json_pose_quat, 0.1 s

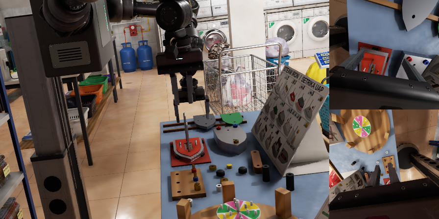R 361 -400 326, 0 0 -100, -100 0 0, 22. L 407 140 98, 0 0 -100, 100 0 0, 108. Base. Camera 329 -1345 582, -2 96 -28, 99 -2 -12
{"right": {"position": [0.361, -0.400, 0.326], "rotation": [0.000, -0.708, 0.706, 0.002], "gripper": 0.022}, "left": {"position": [0.407, 0.140, 0.098], "rotation": [0.000, 0.707, 0.707, 0.000], "gripper": 0.108}, "base": [0.000, 0.000, 0.000]}

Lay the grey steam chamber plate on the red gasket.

{"right": {"position": [0.360, -0.401, 0.326]}, "left": {"position": [0.424, 0.195, 0.100], "rotation": [-0.001, 0.707, 0.707, 0.001]}}
